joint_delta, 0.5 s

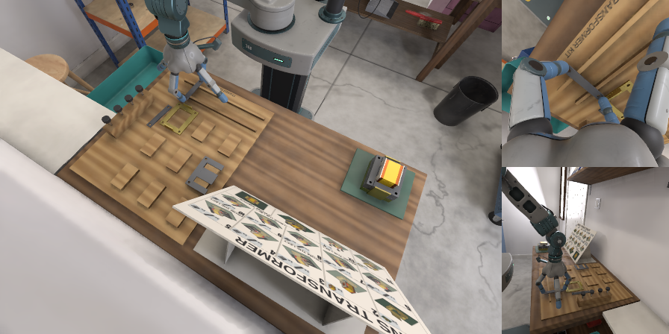R joints 95 -105 24 120 0 36 10, 376 -106 36, 0 0 -100, 100 0 0, 84, tips 0 -51 158, 125 0 137, 0 51 157, -125 0 137. Torso joints 592. Base. Camera 758 335 617, -37 -21 -91, -51 86 1

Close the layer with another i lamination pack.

R500501502499500500500473t500510500i499500501m500490499r501500501 B500500500
